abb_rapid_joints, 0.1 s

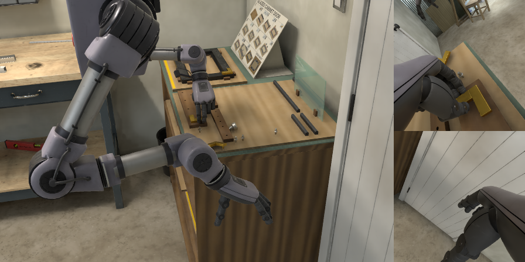R joints -42 14 136 0 -58 8, 257 -318 93, -1 -10 -100, 100 5 -2, 96, tips 15 -12 123, 26 105 124, 5 106 125, -16 106 122, -40 102 103. L joints -22 39 116 71 -79 -77, 268 314 39, 0 0 -100, -1 100 0, 15, tips 15 -31 125, 22 -61 126, 5 -61 125, -11 -40 66, -27 -38 59. Torso joints 598. Base. Camera 31 -1135 843, 13 85 -51, 98 -18 -4
T_ROB_R: MoveAbsJ [-42.1,14.2,136.0,0.1,-57.9,8.3], vmax, fine, tool0;
T_ROB_R: g_MoveTo 96.0;
T_ROB_R: Set_thumb [15.0,-12.0,123.1];
T_ROB_R: Set_index [25.9,105.4,124.4];
T_ROB_R: Set_middle [5.0,106.2,125.3];
T_ROB_R: Set_ring [-16.1,106.2,121.7];
T_ROB_R: Set_little [-39.7,102.0,103.2];
T_ROB_L: MoveAbsJ [-22.0,38.7,116.4,71.3,-79.5,-77.0], vmax, fine, tool0;
T_ROB_L: g_MoveTo 15.2;
T_ROB_L: Set_thumb [14.9,-30.9,124.5];
T_ROB_L: Set_index [21.7,-61.1,125.7];
T_ROB_L: Set_middle [5.0,-61.2,125.3];
T_ROB_L: Set_ring [-11.3,-40.3,66.0];
T_ROB_L: Set_little [-27.1,-37.7,59.4];
Set_torso [597.8];
Set_base [0.0,0.0,0.0];

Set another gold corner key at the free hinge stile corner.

T_ROB_L: MoveAbsJ [-22.3,39.4,117.1,71.7,-79.2,-76.3], vmax, fine, tool0;
T_ROB_L: g_MoveTo 0.4;
T_ROB_L: Set_thumb [15.7,-39.4,122.1];
T_ROB_L: Set_index [21.2,-56.7,124.4];
T_ROB_L: Set_middle [5.0,-58.8,123.9];
T_ROB_L: Set_ring [-11.3,-40.3,63.1];
T_ROB_L: Set_little [-27.1,-37.7,56.5];
Set_base [-0.1,-0.1,0.0];
